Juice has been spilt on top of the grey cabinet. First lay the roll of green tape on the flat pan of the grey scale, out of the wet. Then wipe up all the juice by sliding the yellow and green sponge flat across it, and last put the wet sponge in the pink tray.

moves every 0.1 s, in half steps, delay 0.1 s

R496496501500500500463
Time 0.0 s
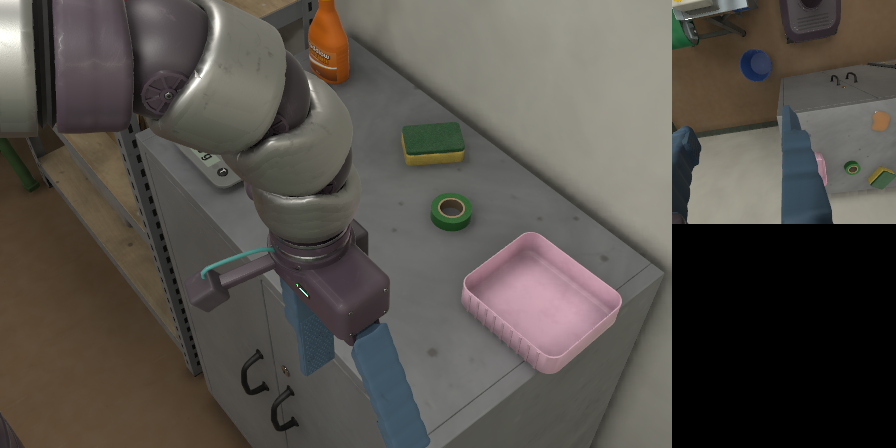C549 R488678359500600500439500579116e437573346

R498500507
R503506516502498499500
R510514537501494497500
R515524558503492497500
R521532577503490497500
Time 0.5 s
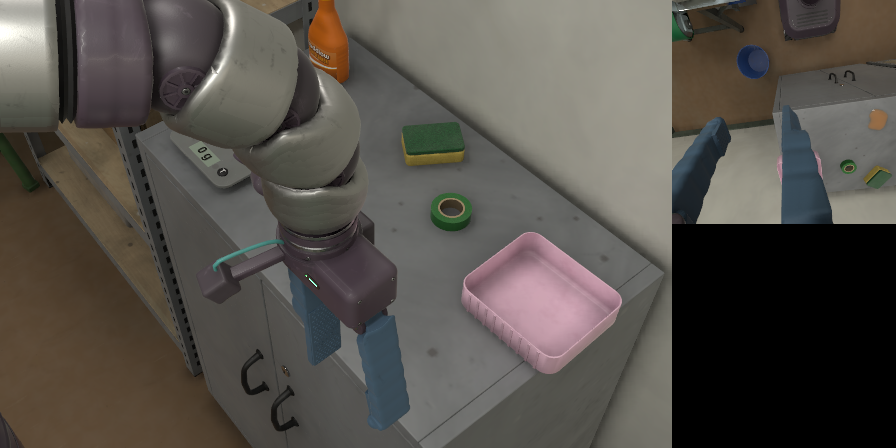C549 R490682367501600502436499577079e441575350

R528536587504488494500
R534536592506486494500
R533534588508488493500
R529536589508488493500
R526534593508488491500
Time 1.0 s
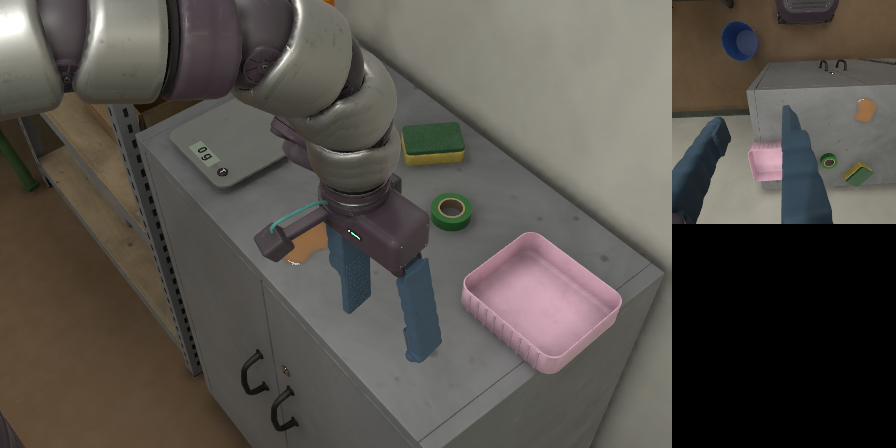C549 R498692388502600505428498569079e449582363

R526540594506488492500
R530544593508488493500
R531544595508488493500
R527544596508488491500
R527538596508486491500
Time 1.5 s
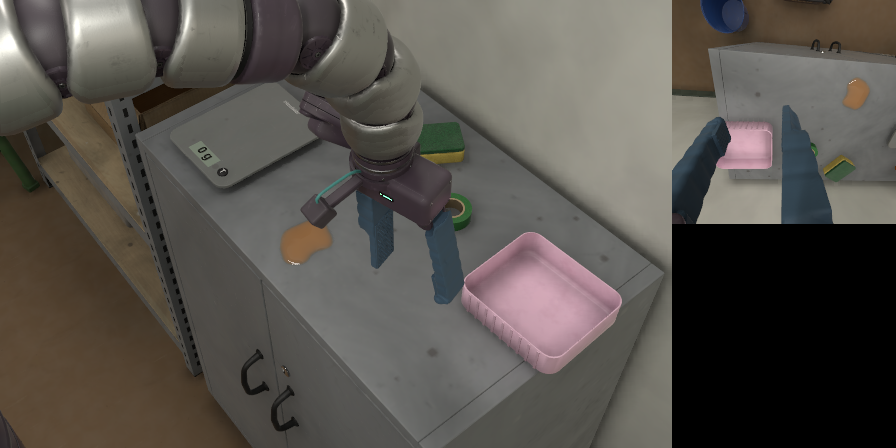C549 R507706417505599511419498559079e459596384

R530538593508488493500
R530540593508488491500
R528540594508488491500
R528538594508488491500
R536534591508488491500
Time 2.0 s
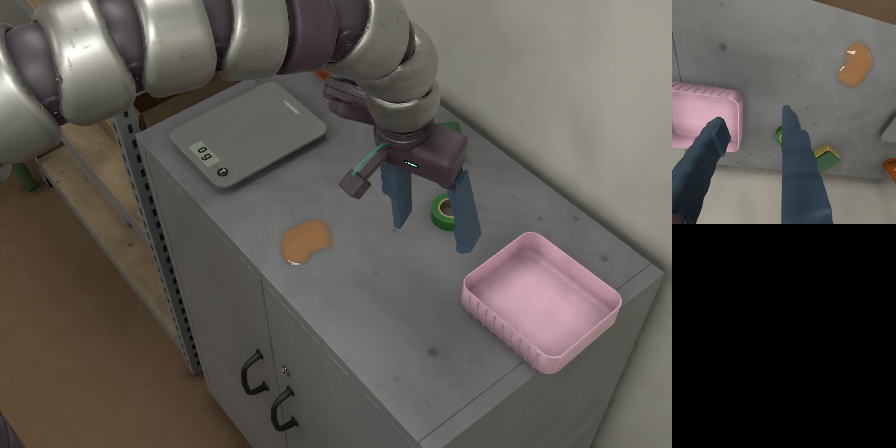C549 R514716440506599516413497550079e464608400

R539532593510488491500
R534534592510488491500
R526540586508490491500
R522544575506492492500
R515540552506494494500
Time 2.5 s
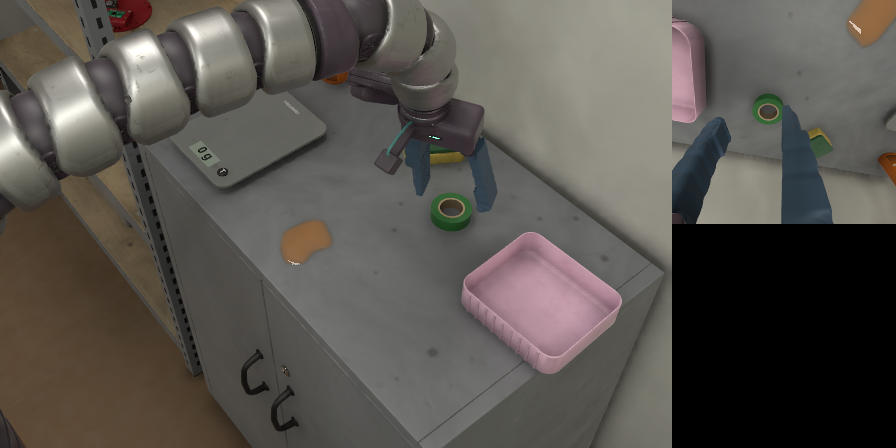C549 R523728467507597521408499538079e469634421

R511532526
R505518509
hold
hold
R499496498
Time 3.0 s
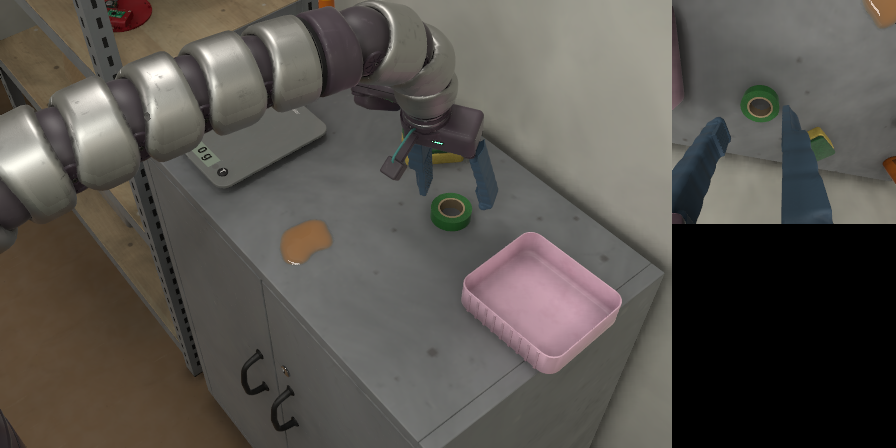C549 R524734471509597523407500537079e470640422

hold
hold
hold
R499494496
hold
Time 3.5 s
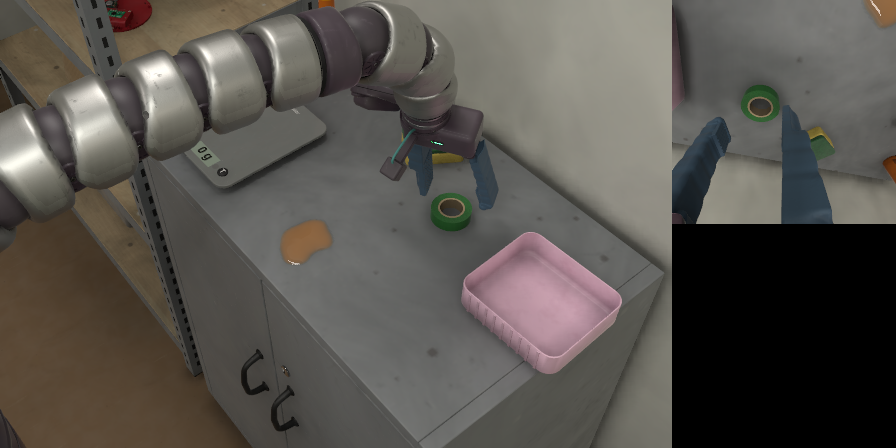C549 R524733470509597524407500538079e469639422

hold
hold
R497502499
R499510498
R500520500
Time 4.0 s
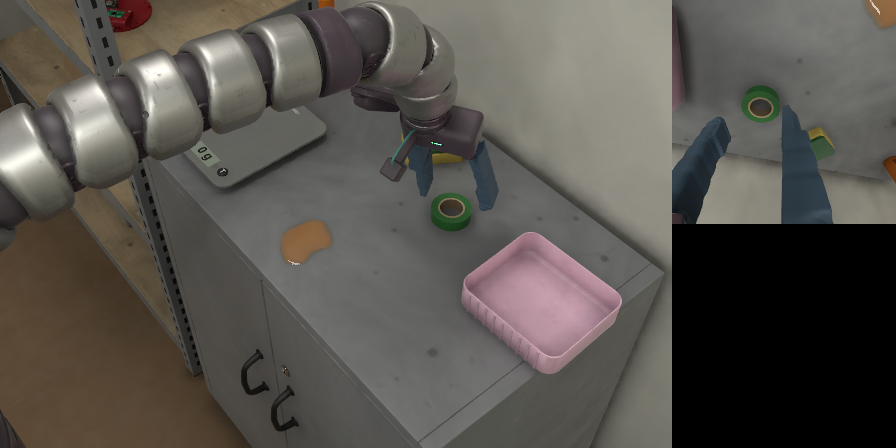C549 R524735470509597524407500538079e470640422

R503526501
R503528503
R505528503
R503520503
R501512502
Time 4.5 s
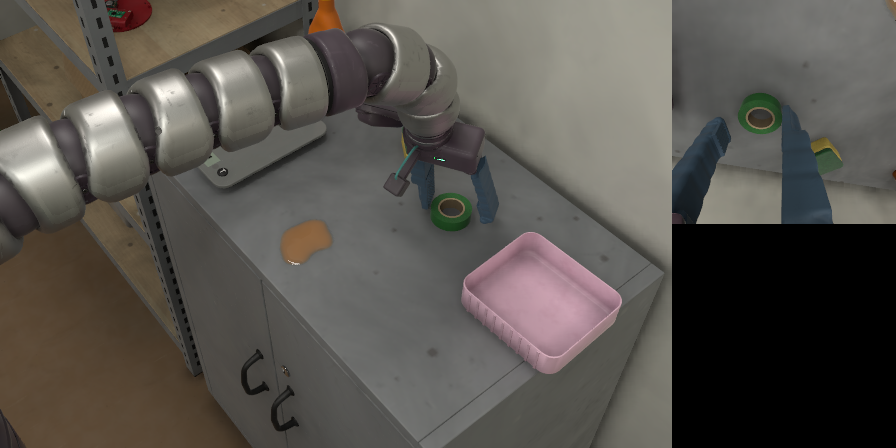C549 R526742471509597523407500538079e471646423

R500502500
hold
R499496498500500500475
R497496499
hold
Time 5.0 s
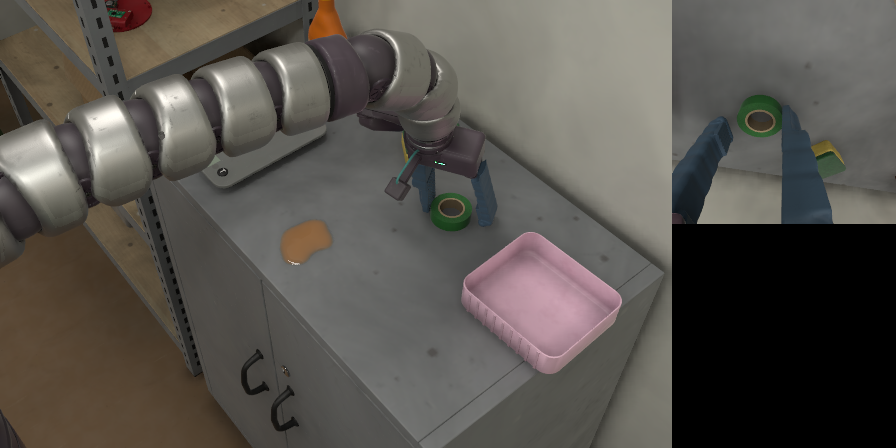C549 R526744471509597523407500538069e471648423

hold
hold
R497488499500500500492
R497478497
R496464495
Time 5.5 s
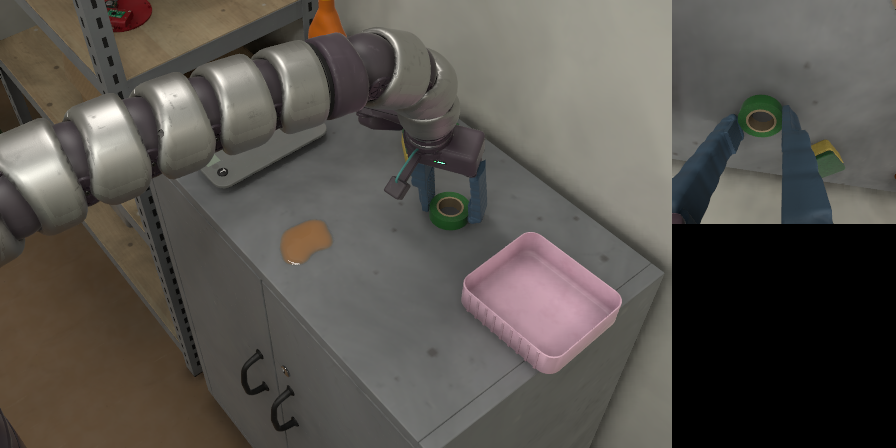C549 R526743471509597524407500538060e471648423

R498454492
R498460494
R497474497
R497486499
hold
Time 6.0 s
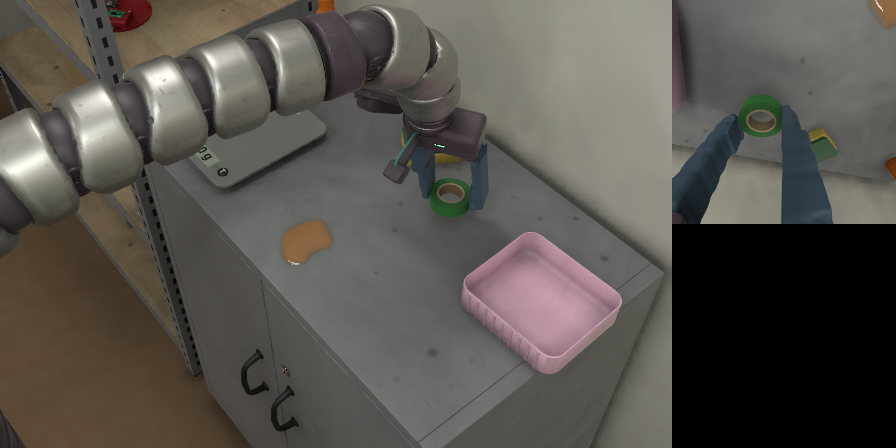C549 R525734470509597523407500538060e470640422

hold
hold
hold
hold
hold
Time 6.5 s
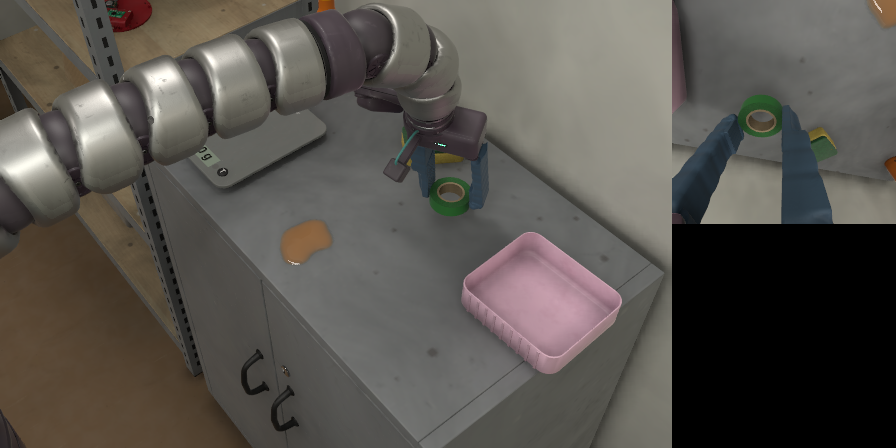C549 R525734470509597523407499538060e470640422

R497496499
hold
hold
R487496504499496498500
R474494511499490498500
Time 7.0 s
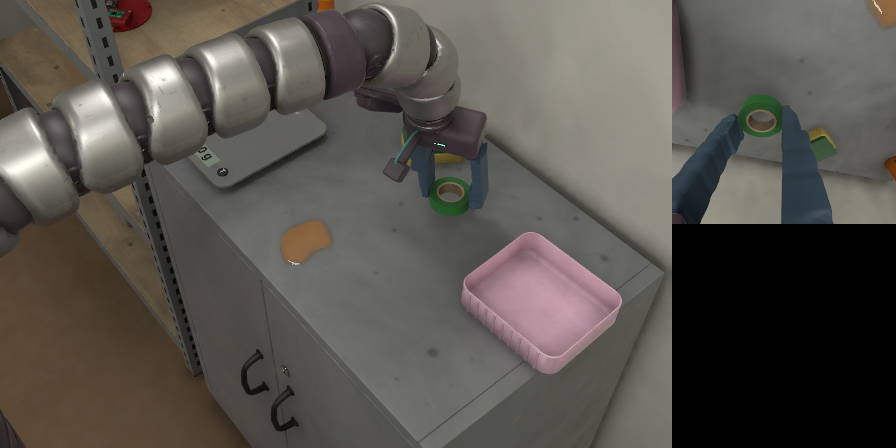C549 R524734471509597524407500536060e470639422

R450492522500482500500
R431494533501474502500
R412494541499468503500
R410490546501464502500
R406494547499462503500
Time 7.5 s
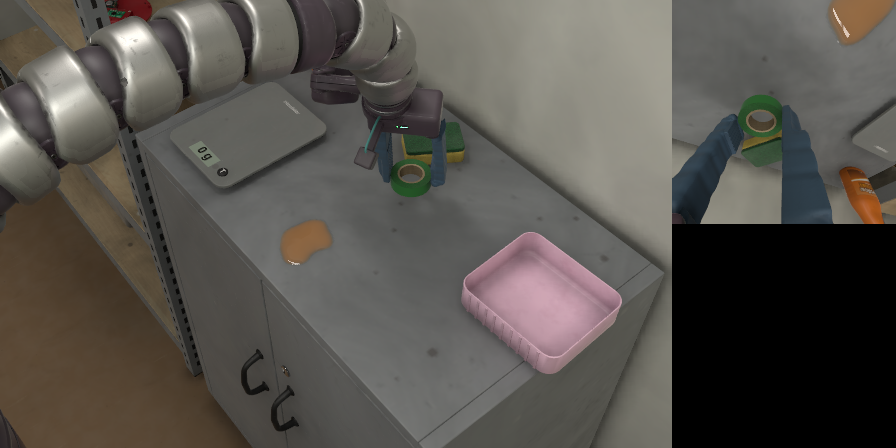C549 R505733480504597525401501511060e462630426

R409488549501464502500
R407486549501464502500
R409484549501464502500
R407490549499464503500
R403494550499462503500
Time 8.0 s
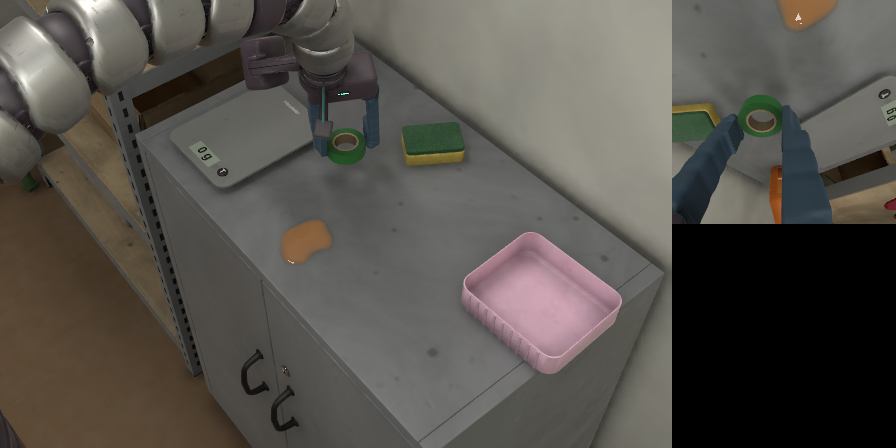C549 R480731494495597524403501477052e450625435

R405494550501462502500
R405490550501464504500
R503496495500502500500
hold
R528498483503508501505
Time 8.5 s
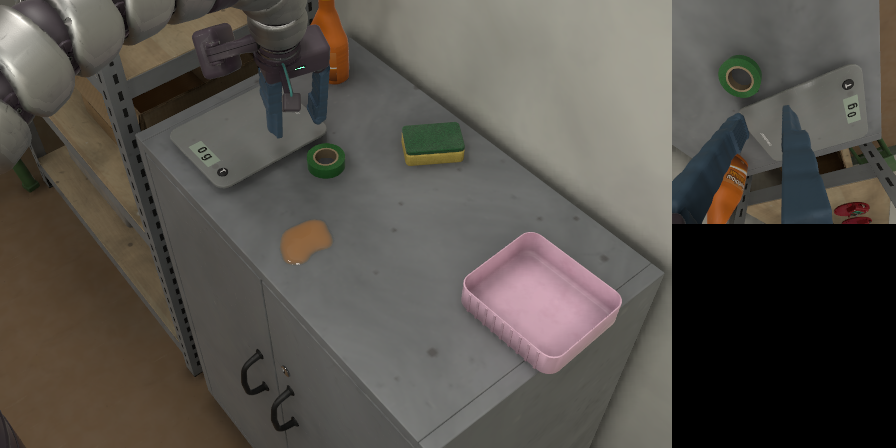C549 R470730499492597523407501464052e445625439

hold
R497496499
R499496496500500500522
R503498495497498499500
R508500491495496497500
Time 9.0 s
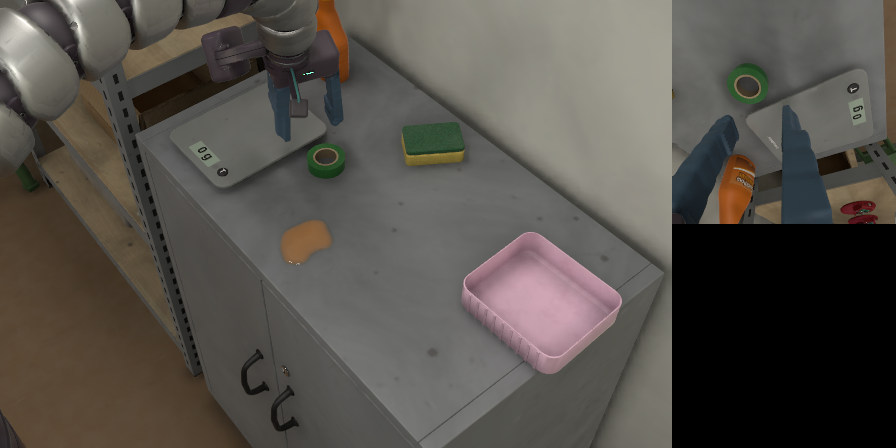C549 R470731499492597523407501463076e445625439

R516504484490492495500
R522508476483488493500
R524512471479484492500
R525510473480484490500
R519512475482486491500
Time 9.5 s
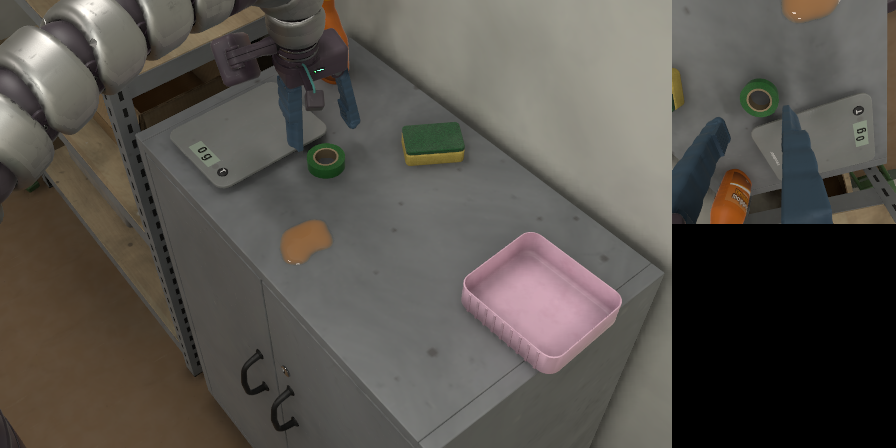C549 R475733494496600508411500453079e446630443

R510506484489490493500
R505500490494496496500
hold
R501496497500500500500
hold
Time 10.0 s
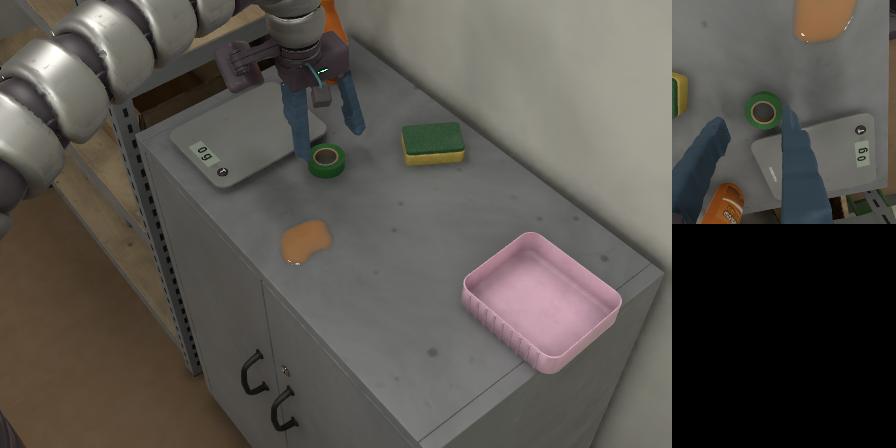C549 R477735491500600500414500448079e446635446

hold
hold
R499498498
hold
R501498497
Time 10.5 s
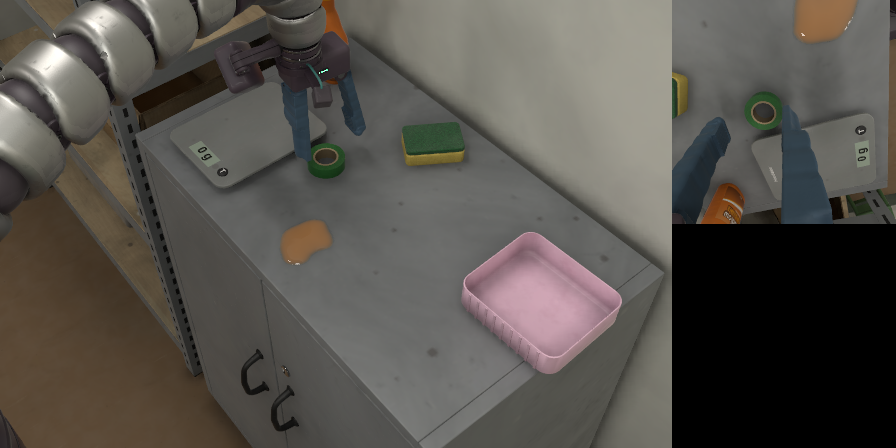C549 R477735491499600501414500448079e446635446

hold
hold
hold
R499504496
R499514496
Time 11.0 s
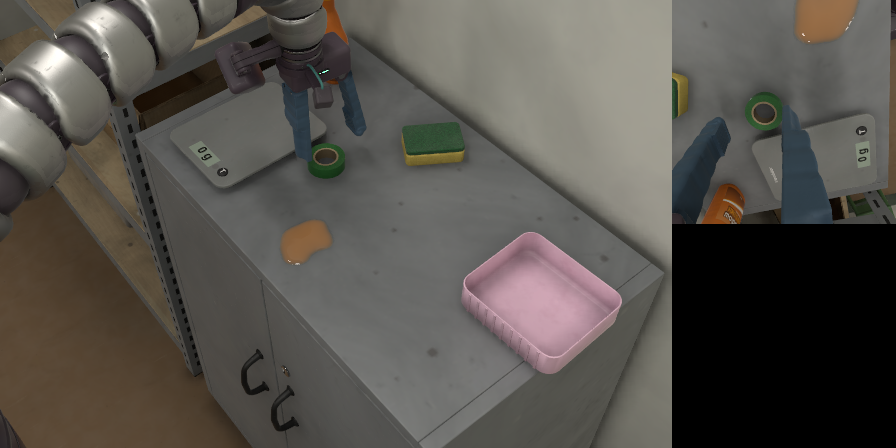C549 R477735491500600501414500448079e446635446

R501528496
R501536496
R499532496
R499520496
R499506496
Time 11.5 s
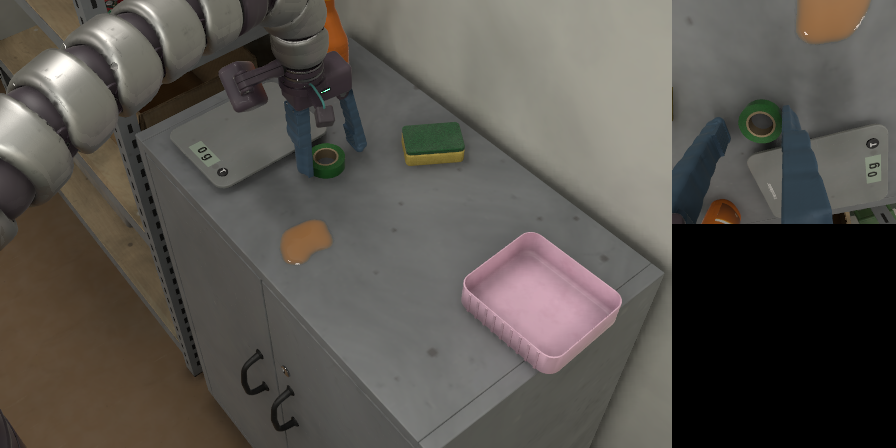C549 R478745490499600500414500448079e447641446

hold
hold
R497498499500500500475
hold
R499496498
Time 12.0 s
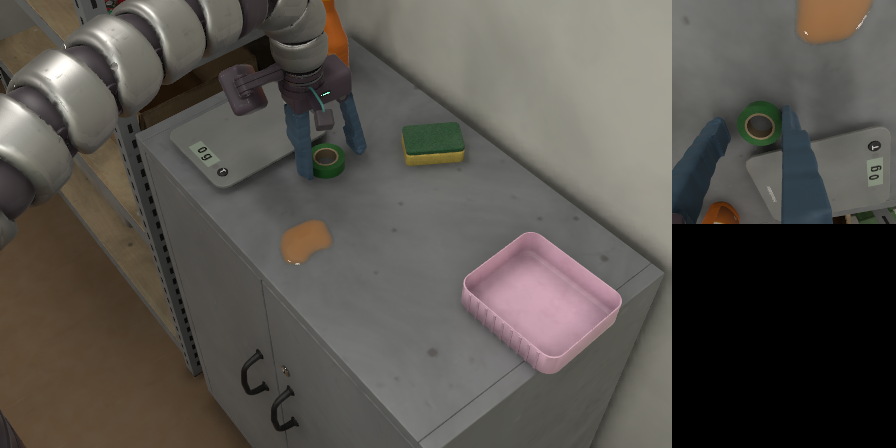C549 R477745490499600500414500448076e447641446

hold
hold
hold
R499496496500500500491
R499488496
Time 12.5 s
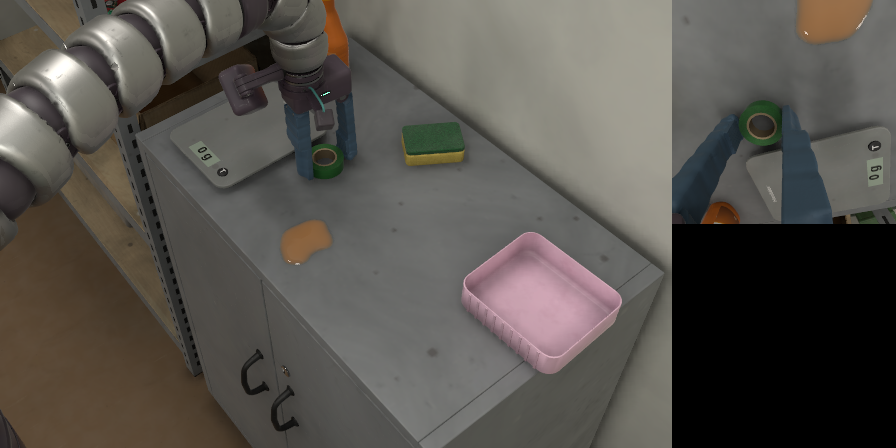C549 R478745490499600500414500448060e447641446

R499478498
R497466499
R497458497
R497462497
R499474496
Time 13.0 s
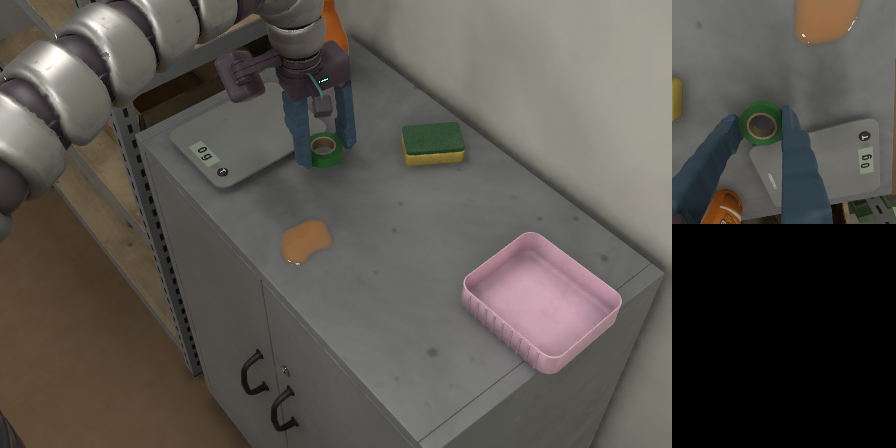C549 R477737490500600501414500448060e446636445

R499486498
R502492499
hold
hold
R487494506502496499500
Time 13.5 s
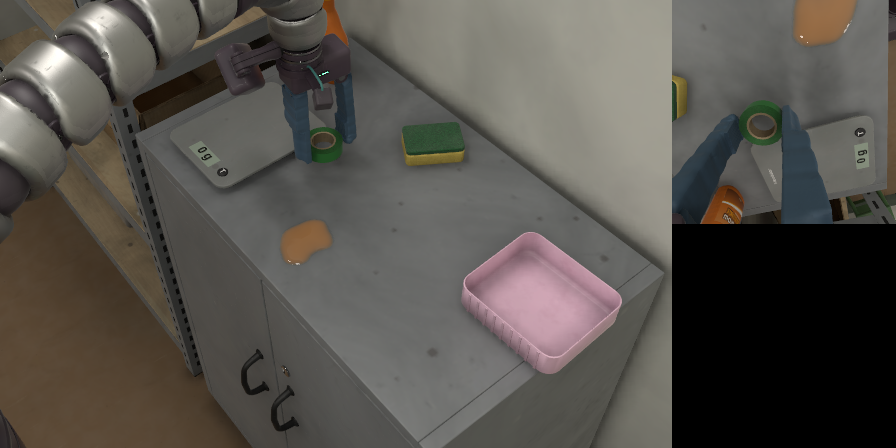C549 R477735490499600500414499448060e446635445

R474490517502490499500
R450486533500482500500
R432482549500474500500
R420484558500468500500
R415490555500466500500e452516539
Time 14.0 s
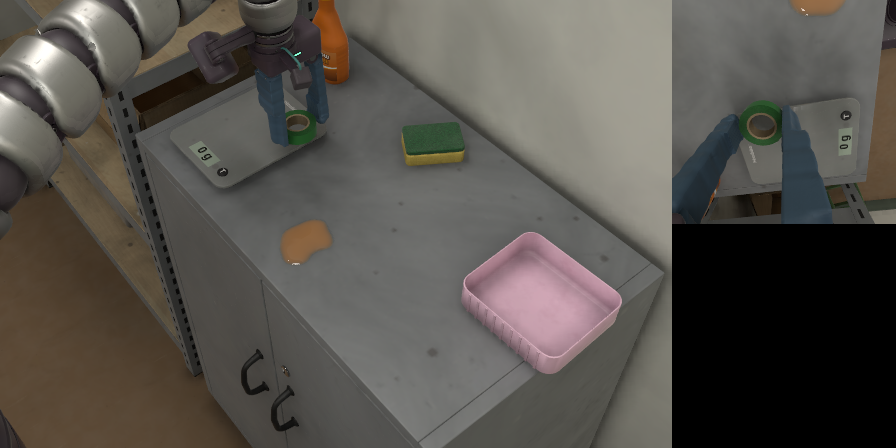C549 R465733499500600501424500435060e440634449

R429500542501474502500e462518531
R449506531501482502500
R475522514503490501500
R488532502
R498528494
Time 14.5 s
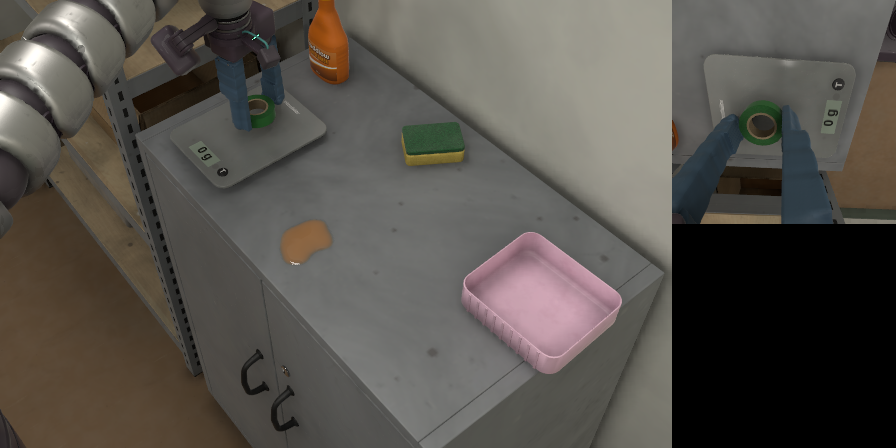C549 R451736509499600500438500422060e431639456

R501518496500500500515
R501506496
R499500496
hold
hold
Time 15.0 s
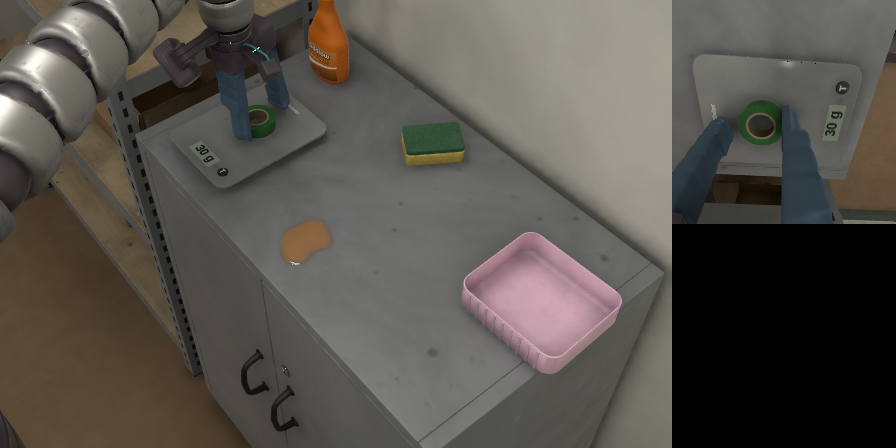C549 R451740508499600500438499422076e431642457

hold
hold
R501484496
R504472494502500499505
R514462491501498497500
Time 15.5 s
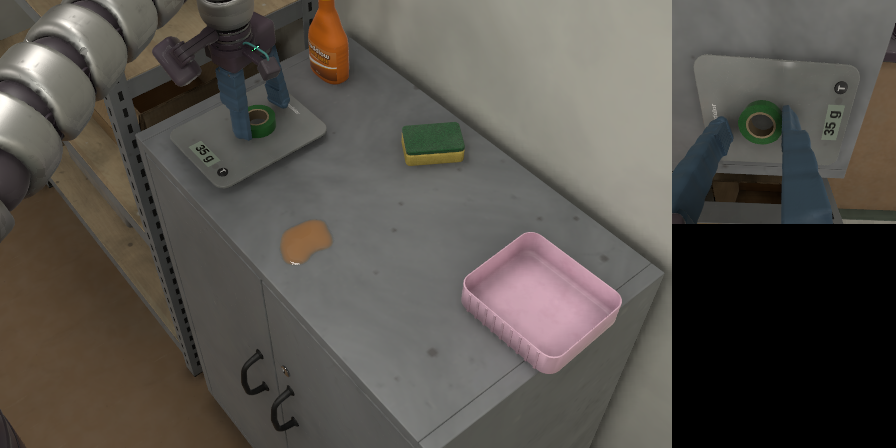C549 R451738508500600500438500422076e431640456

R528456489498494494500
R544464486495488491500
R558476485495482485500
R574486482494478481500
R586490479493476477500
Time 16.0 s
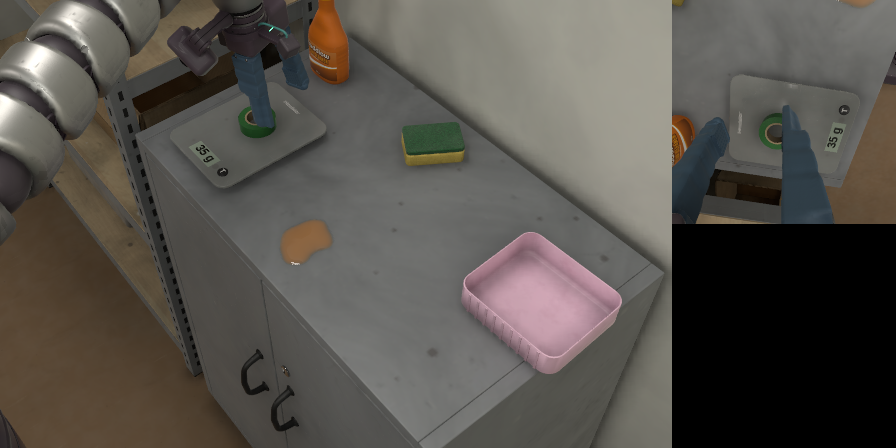C549 R465730505510599498449503414081e433638454

R592490480494474477500
R589488484494474477500
R592488480492474475500
R594488478492474475500
R589486475494474477500
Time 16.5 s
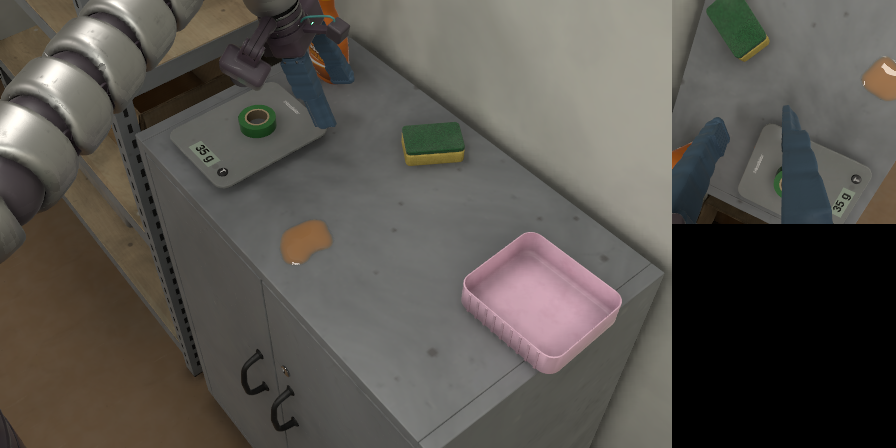C549 R488728501530595496470506405081e437641453

R587484476496474476500
R587486478494474477500
R591492481494474475500
R587492484496474474500
R580494482496474476500
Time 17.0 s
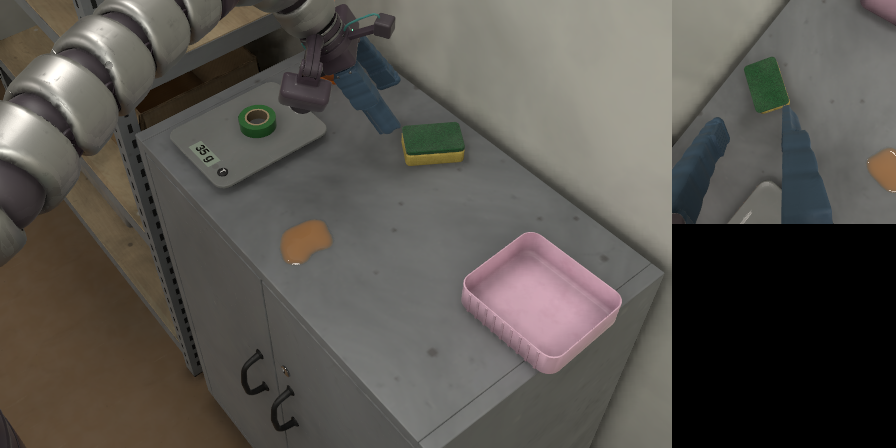C549 R513726495549587500495503400080e442640448

R570500483496478480500
R558508490498484486500
R540518493499492492500
R523518494
R508508498
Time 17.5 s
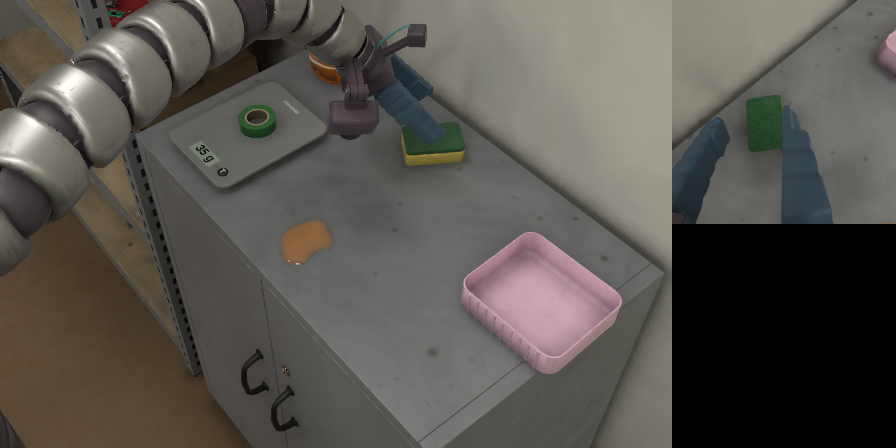C549 R528729493559581505509499400080e448644444

hold
hold
R499502498
R500510500
R503520501500502500500
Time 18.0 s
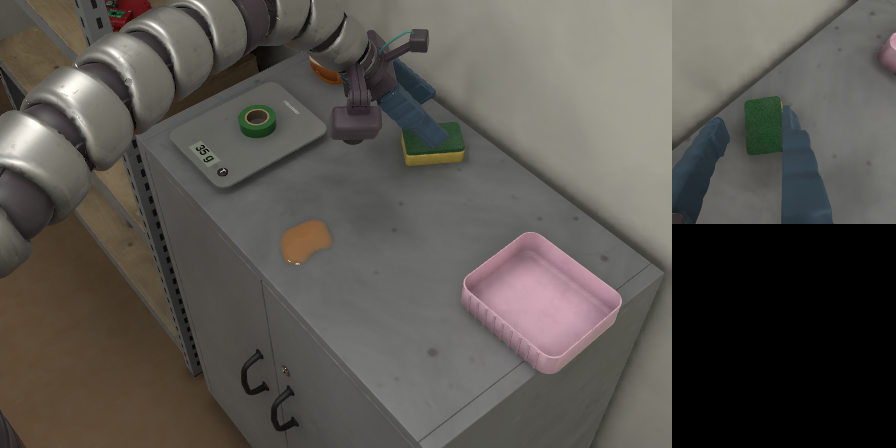C549 R529731493560580506510500400081e448646444

R504528501
R506534500
R508530499
R508522499
R504512499
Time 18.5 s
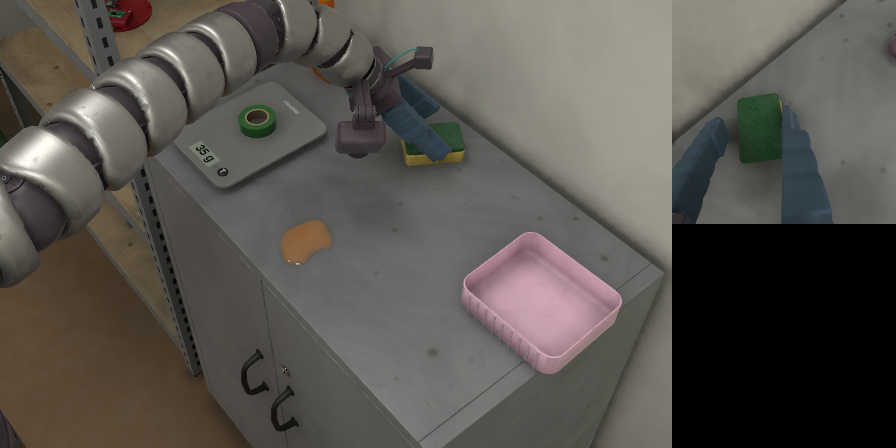C549 R531740493559580505508499400081e450657445

R501502497
hold
hold
R499496498500500500466
hold
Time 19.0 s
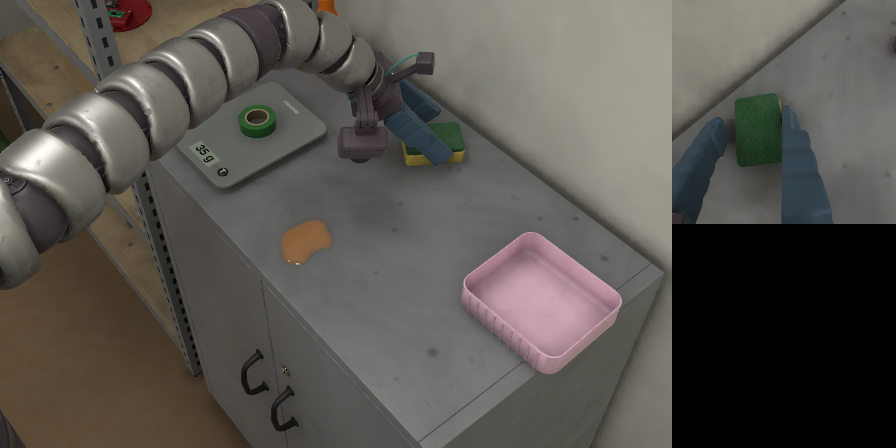C549 R532741493560580505509500400081e451657445

hold
hold
hold
R499498496500500500497
hold
